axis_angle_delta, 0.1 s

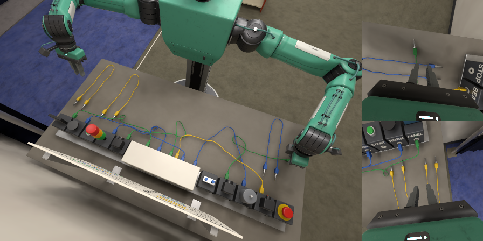R 471 -444 192, 25 1 -97, 0 -100 -1, 21. L 477 596 106, 2 26 -96, 100 -4 1, 21. Base. Camera 784 187 819, -38 -13 -91, -37 93 2

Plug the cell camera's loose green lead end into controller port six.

right position: 0.0 0.0 0.0
left position: -2.2 3.3 -1.2; rotation: 0.00 0.00 1.00 12.8
base: 0.0 0.0 0.0
